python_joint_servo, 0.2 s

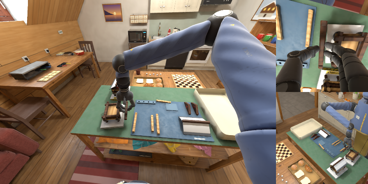R joints 109 11 -106 117 -69 11 101, 577 91 940, -1 4 -100, -8 100 4, 13, tips 0 -19 176, 15 17 178, -15 17 178. Torso joints 651. Base. Camera 141 -28 1478, 76 5 -65, 4 -100 -2
arm.servo_j([1.901, 0.185, -1.857, 2.042, -1.209, 0.189, 1.761])
arm.gripper.move(0.013)
arm.move_thumb(0.000, -0.019, 0.176)
arm.move_index(0.015, 0.017, 0.178)
arm.move_middle(-0.015, 0.017, 0.178)
torso.move(0.651)
base.move(0.000, 0.000, 0.000)

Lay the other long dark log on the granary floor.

arm.servo_j([1.897, 0.131, -1.834, 1.963, -1.209, 0.214, 1.713])
arm.gripper.move(0.000)
arm.move_thumb(0.000, -0.008, 0.172)
arm.move_index(0.015, 0.009, 0.175)
arm.move_middle(-0.015, 0.008, 0.175)
